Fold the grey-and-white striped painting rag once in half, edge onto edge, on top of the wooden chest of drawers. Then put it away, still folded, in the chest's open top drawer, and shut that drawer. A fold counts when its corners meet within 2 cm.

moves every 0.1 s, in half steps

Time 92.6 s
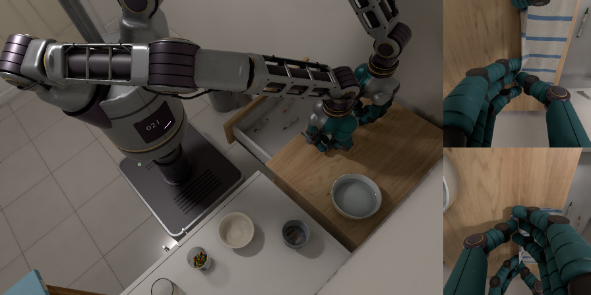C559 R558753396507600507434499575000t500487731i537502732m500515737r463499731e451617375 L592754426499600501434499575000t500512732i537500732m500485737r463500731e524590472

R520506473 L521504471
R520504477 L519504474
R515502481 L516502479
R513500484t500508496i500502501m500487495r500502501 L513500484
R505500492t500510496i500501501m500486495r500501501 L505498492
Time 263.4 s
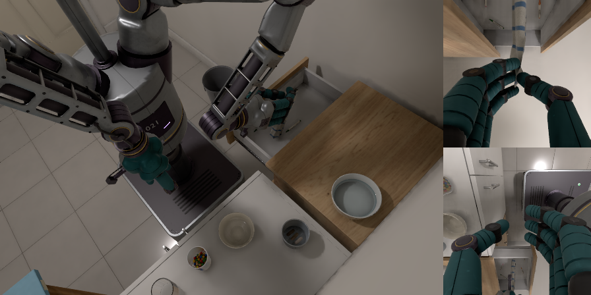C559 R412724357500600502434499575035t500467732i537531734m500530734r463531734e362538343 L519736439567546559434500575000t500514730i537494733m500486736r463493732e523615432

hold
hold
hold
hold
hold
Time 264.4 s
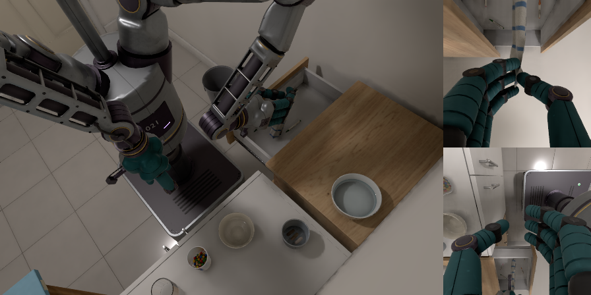C559 R412724357500600502434499575035t500467732i537531734m500530734r463531734e362538343 L519736439567546559434500575000t500514730i537494733m500486736r463493732e523615432

hold
hold
L500480500e490470489
L501462498499500502500e477434480
R497498501 L499446494e468404476
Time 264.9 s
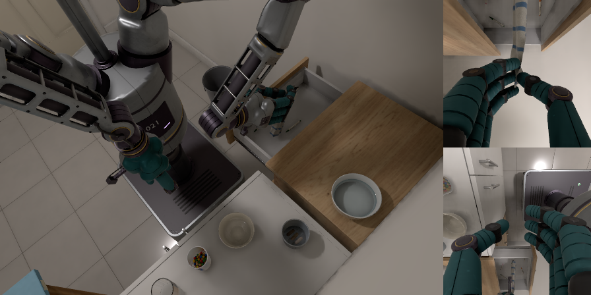C559 R412724358500600502434499575035t500467732i537531734m500530734r463531734e361538343 L519734439567545558434500576000t500514730i537494733m500486736r463493732e520609430

L499436494498500503500e458390480
L502426494496500502500e455384492
L503420495497498505500
L507414490497496505500
L514412483498496503500
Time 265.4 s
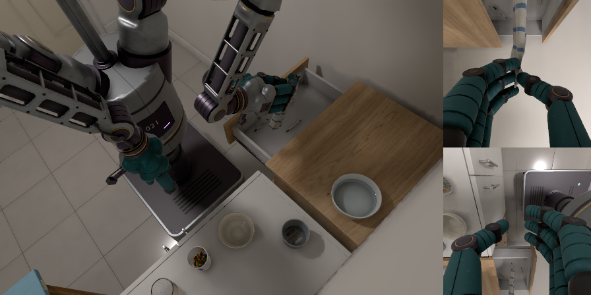C559 R412724357500600502434498575035t500467732i537531734m500530734r463531734e362538342 L520714437566550556435500576000t500514730i537494733m500486736r463493732e510579432

L524416470499498502500e474428543
L535426458499498502500e479446536
L545438450e485462523
L550450442500500500500e488480507
L551468440e496498492
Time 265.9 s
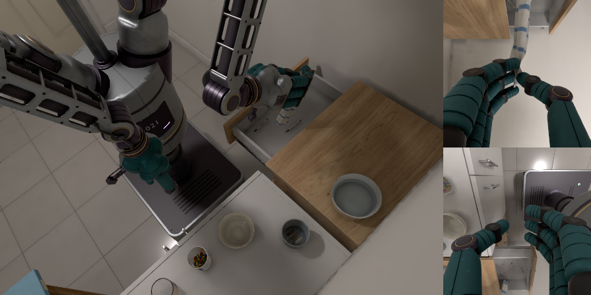C559 R412724357500600502434499575035t500467732i537531734m500530734r463531734e362538343 L530696425563553556434499575000t500514730i537494733m500486736r463493732e504564442

L549484444e503514481
L543496449e509526475
L539502456
L531504463
L527504470
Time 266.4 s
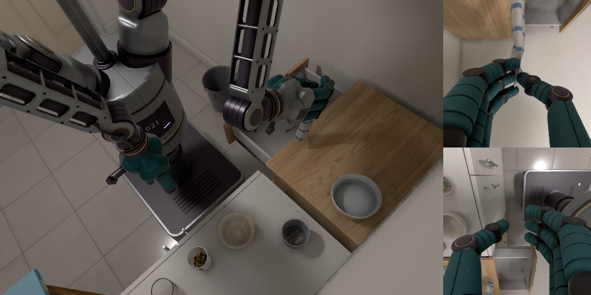C559 R412724357500600502434499575035t500467732i537531734m500530734r463531734e362538343 L542695412563553557433499575000t500514730i537494733m500486736r463493732e505568437

L521514478497504498500
L516526487494502501500
L517538492492502504500
L520542492492502504500
L525544495493502507500
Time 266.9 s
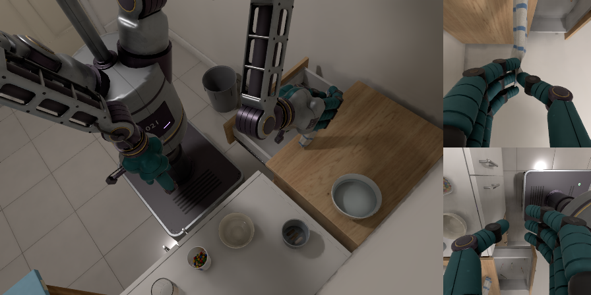C559 R412724357500600502434499575035t500467732i537531734m500530734r463531734e362538343 L547702408562556555433500575000t500514730i537494733m500486736r463493732e508574435

L531542496491504511500e524522525
L537538503486504515500
L540534512482502517500
L542532516479502517500
L542530516481502518500
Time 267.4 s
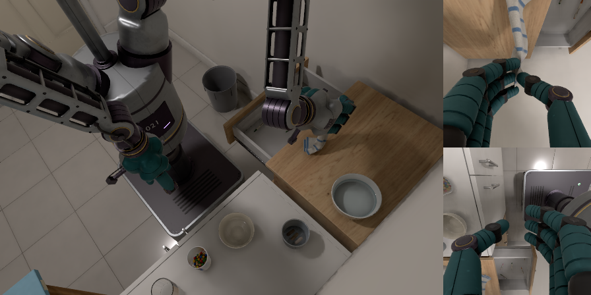C559 R412724358500600502434499575035t500467732i537531734m500530734r463531734e362538343 L558716408553570548434499575000t500514730i537494733m500486736r463493732e513576446

L542528520481502518500
L540528526480502520500
L537526534478502519500
L534524539478500519500e510500583
L533524541480500520500e510506583
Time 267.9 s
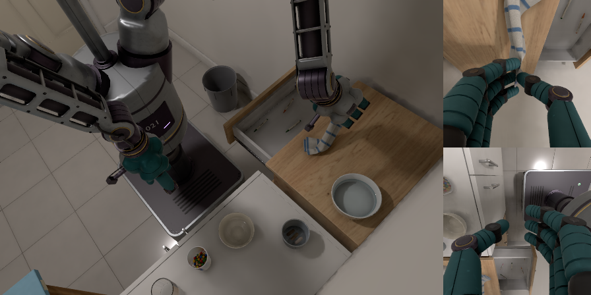C559 R412724358500600502434499575035t500467732i537531734m500530734r463531734e362538343 L568725415539585535434499575000t500514730i537494733m500486736r463493732e516575465

L533526541480502520500
L533526541480502520500
L529526543480500520500e512526587
L526524544479500522500e513534590
L522522546477500523500e507534584
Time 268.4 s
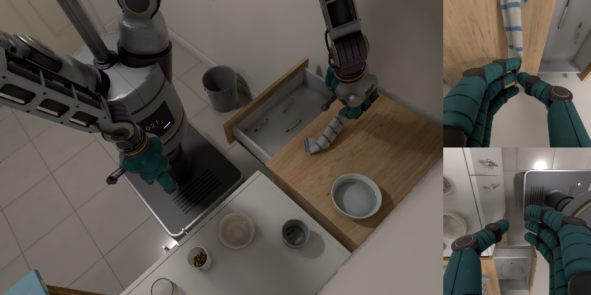C559 R412724357500600502434499575035t500467732i537531734m500530734r463531734e362538343 L576733424522595521434499575000t500514730i537494733m500486736r463493732e519580486

L519520544477500521500e506538578
L519520541478500519500e507544574
L516518537481500518500e508552568
L514516530485498516500e509564566
L507510519490498508500e506548545
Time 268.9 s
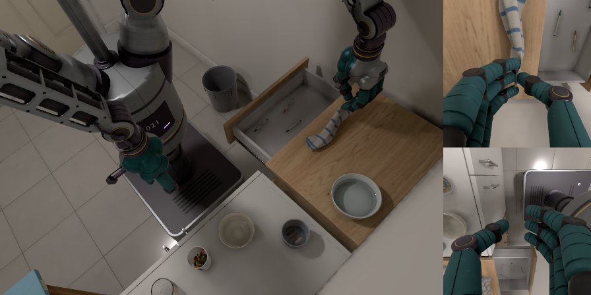C559 R412724358500600502434499575035t500467732i537531734m500530734r463531734e361538343 L581740434501600502435500576000t500514730i537494733m500486736r463493732e521592506

L500502507496500502500
hold
hold
hold
L499496502
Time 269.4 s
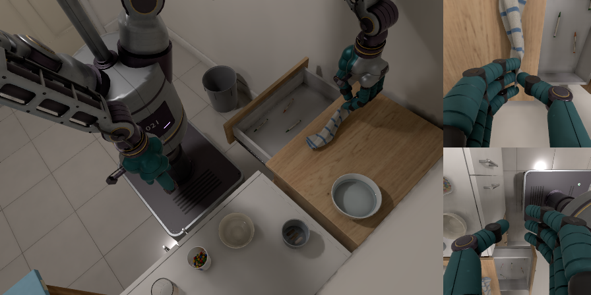C559 R412724357500600502434499575035t500467732i537531734m500530734r463531734e362538343 L582740435500600500435500576000t500514730i537494733m500486736r463493732e521594508

R518498512497500498500t500506500i500495500m500495500r500495500
R556498532495500497500t500511500i500489500m500490500r500489500
R582496547493500496500t500512500i500489500m500489500r500489500 L497496501
R590496552493500496500t500502500i500499500m500500501r500499500
R589498551493500493500t500504499i500499500m500498500r500498500
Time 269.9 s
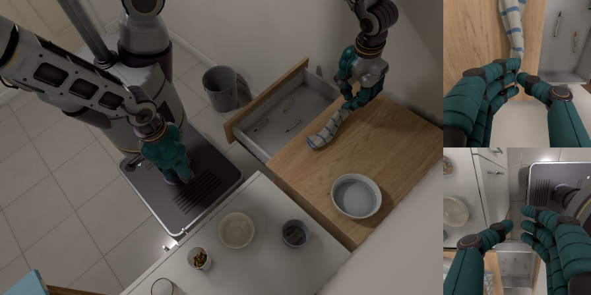C559 R428724366503600498434503575016t500477732i537521734m500521734r463521734e376539348 L582741435500600500435500576000t500514730i537494733m500486736r463493732e521594508

R588498548494500491500t500503500i500496500m500497500r500497500
R587496550494500491500t500504499i500497499m500497499r500497499 L496494499
R588496548494500491500t500505498i500497499m500497499r500497499e571510549
R589498547494498491500t500499500i500501500m500501500r500501500e571512549
R590500545494498491500t500502499i500499500m500499500r500499500e567518544
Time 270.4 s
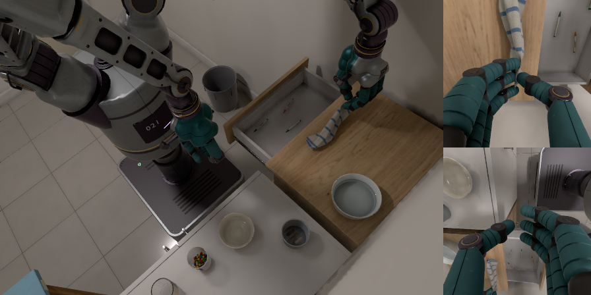C559 R453724379508599491435512575011t500480731i537519734m500519734r463519734e396542360 L582740435500600500435500576000t500514730i537494733m500486736r463493732e521594508

R592502542494500491500t500504499i500498500m500498500r500498500e566524541
R593506537496500492500t500506498i500496499m500497499r500496499e566528538
R595510534496498492500r500497499e564532537
R596512529496498492500t500496502i500502501m500501501r500502501e562536536
R596512529494500491500t500498502i500501501m500500501r500501501e561538535
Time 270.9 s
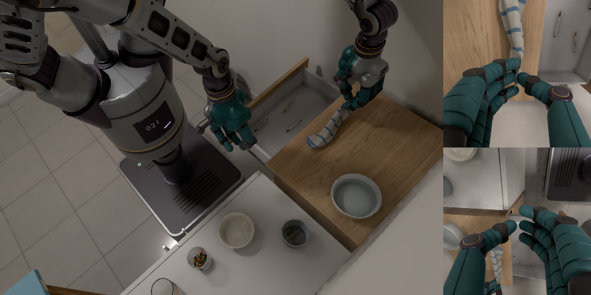C559 R480728389511598486435518574005t500484729i537516733m500517733r463517733e413550369 L582741435500600500435500576000t500514730i537494733m500486736r463493732e520594508

R596510529495500489500t500495502m500501501e560538537
R596512529495498489500
R596512529495498489500
R596512529495500489500
R596510529494500491500
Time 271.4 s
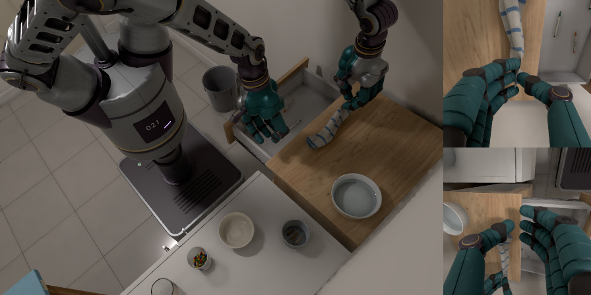C559 R504731397515597482436523573010t500479731i537518734m500518734r463518734e429562378 L582740435500600500435500576000t500514730i537494733m500486736r463493732e520593508

R596514529494498491500
R595520527495498489500
R591528522
R584534517
R573538512
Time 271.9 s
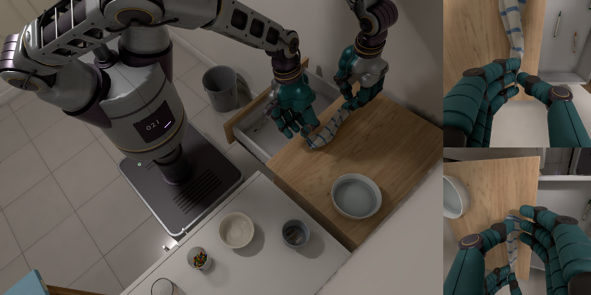C559 R530738404517596478437528572010t500479732i537518734m500518734r463518734e442579387 L582740435500600500435500576000t500514730i537494733m500486736r463493732e520593508

R563536510
R552528508
R542522506
R527514503
R510504499
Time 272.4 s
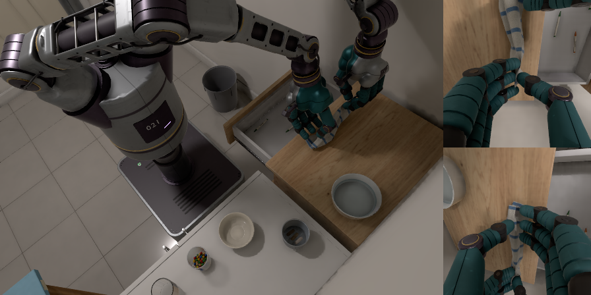C559 R546748407518596478437528572010t500479732i537518734m500518734r463518734e449593391 L582740435500600500435500576000t500514730i537494733m500486736r463493732e520593508

hold
hold
hold
hold
hold
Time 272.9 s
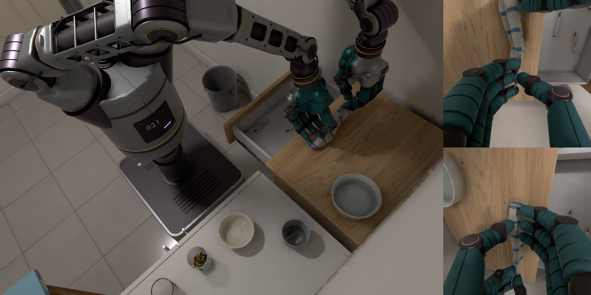C559 R546748407520596479437529572010t500479732i537518734m500518734r463518734e449592391 L582740435500600500435500576000t500514730i537494733m500486736r463493732e520593508

hold
hold
R514510490
R529524481
R526530479
R517524482
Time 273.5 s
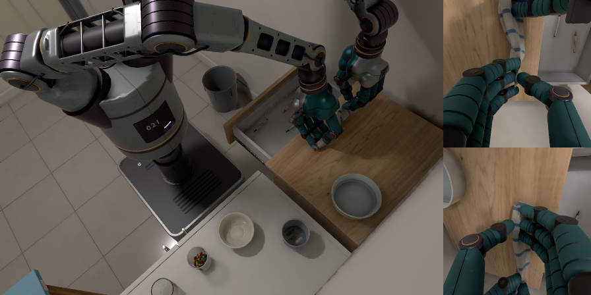C559 R551753404519596479437529572010t500479731i537518734m500518734r463518734e451600390 L582741435500600500435500576000t500514730i537494733m500486736r463493732e520593508

R508518488
R501512496
R498506499 L495496504
R496502502 L492498509
R491500506498500499500 L488500514
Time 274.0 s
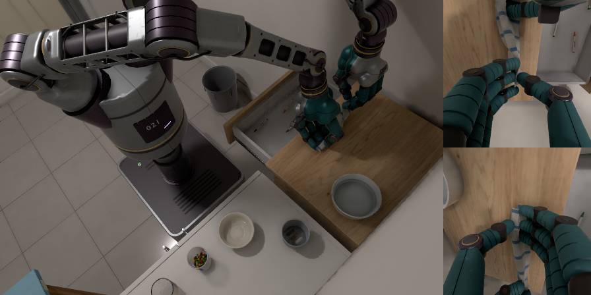C559 R552757403520596479437529572010t500479731i537517734m500518734r463517734e452603390 L581741436500600500435500576000t500514730i537494733m500486736r463493732e520593509

R488498511i500501501 L485500519
R482496517r500501501 L481500526
R476496522i500502501 L477500528
R472498527 L473500530
R470498531i500502501 L471500533
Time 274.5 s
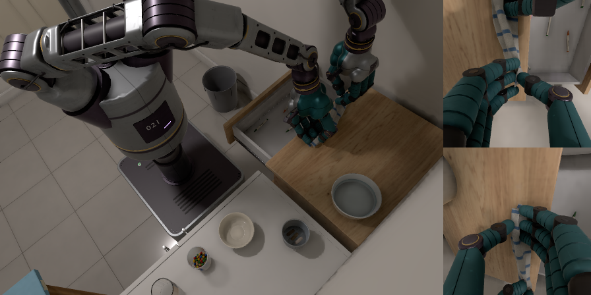C559 R548757407521595478437530572010t500479731i537516734m500517734r463518735e452599393 L576742443501600500435500576000t500514730i537494733m500486736r463493732e517590514

R471498529i500503501 L472500532
R474498526 L474498528
R480498520 L479496522
R484496513m500501501 L483496515
R487488508498500499500i500503501 L489496510
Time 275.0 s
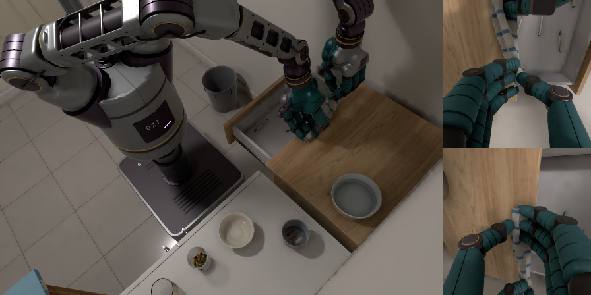C559 R542756414521595478437530572010t500479731i537518734m500518735r463518735e451595397 L570742450501600500435501576000t500514730i537494733m500486736r463493732e514586518

R491476506496500495500t500498500i500505501m500503501r500502500 L495496504
R494464506491500492500m500502500
R494458506489500491500i500501500
R494470506492500495500i500499499
hold
